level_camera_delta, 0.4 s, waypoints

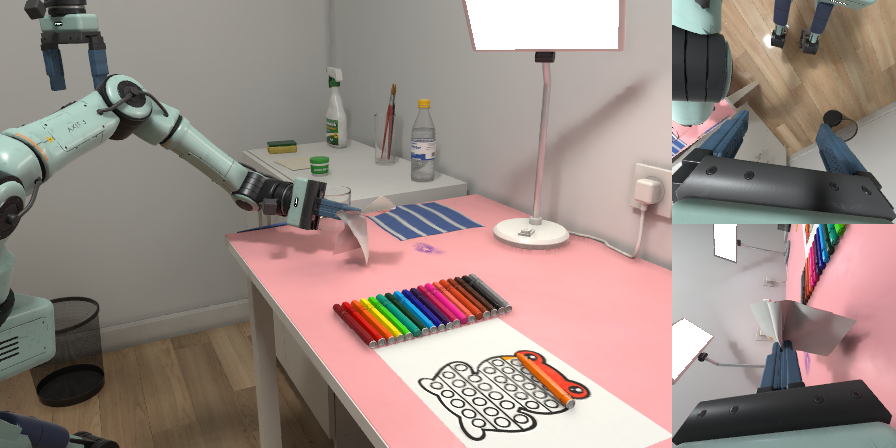R 22 337 1050, 90 11 -41, -22 94 -25, 2. L -485 91 1124, 0 100 0, -93 0 37, 94. Camera 425, -1 32 95, 100 3 0

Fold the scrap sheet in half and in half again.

R509499495470497513501
